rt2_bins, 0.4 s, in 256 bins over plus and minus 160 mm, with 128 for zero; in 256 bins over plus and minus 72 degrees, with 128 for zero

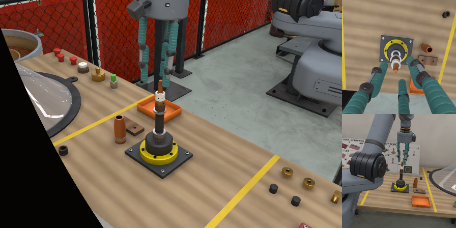R 409 413 236, 3 5 -100, 78 63 6, 45. Base. Camera 55 963 558, 42 -73 -55, -85 -52 4

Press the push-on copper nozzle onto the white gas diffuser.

0 185 135 102 150 112 126 165 128 128 128
